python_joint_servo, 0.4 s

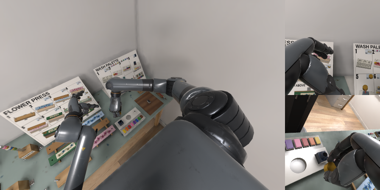R joints 38 42 -50 91 93 -84 -90, 469 -123 898, 1 0 -100, -67 74 -1, 19, tips 17 28 123, 25 64 124, 6 64 124, -13 42 57. L joints 2 16 -39 117 -20 -44 82, 548 -7 1073, 42 -64 -65, -91 -29 -30, 96, tips 17 13 122, 29 -106 123, 6 -107 125, -18 -107 121. Torso joints 787. Base. Camera 108 -47 1534, 48 -38 -79, -62 -78 0
right.servo_j([0.656, 0.740, -0.879, 1.593, 1.615, -1.469, -1.563])
right.gripper.move(0.019)
right.move_thumb(0.017, 0.028, 0.123)
right.move_index(0.025, 0.064, 0.124)
right.move_middle(0.006, 0.064, 0.124)
right.move_ring(-0.013, 0.042, 0.057)
left.servo_j([0.031, 0.285, -0.686, 2.043, -0.341, -0.766, 1.438])
left.gripper.move(0.096)
left.move_thumb(0.017, 0.013, 0.122)
left.move_index(0.029, -0.106, 0.123)
left.move_middle(0.006, -0.107, 0.125)
left.move_ring(-0.018, -0.107, 0.121)
torso.move(0.787)
base.move(0.000, 0.000, 0.000)

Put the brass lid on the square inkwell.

right.servo_j([0.708, 0.690, -0.954, 1.590, 1.606, -1.597, -1.735])
right.gripper.move(0.005)
right.move_thumb(0.018, 0.040, 0.120)
right.move_index(0.024, 0.057, 0.123)
right.move_middle(0.006, 0.058, 0.122)
right.move_ring(-0.013, 0.041, 0.057)
left.servo_j([0.031, 0.286, -0.686, 2.044, -0.340, -0.766, 1.438])
